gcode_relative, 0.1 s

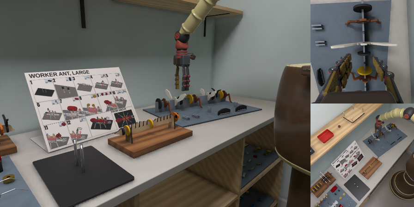R 703 234 142, -1 0 -100, 98 17 -1, 60. Base. Camera -431 849 338, 90 -36 -23, -37 -93 0

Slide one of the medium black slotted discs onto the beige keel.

G91 G1 X1.4 Y-0.7 Z-6.1
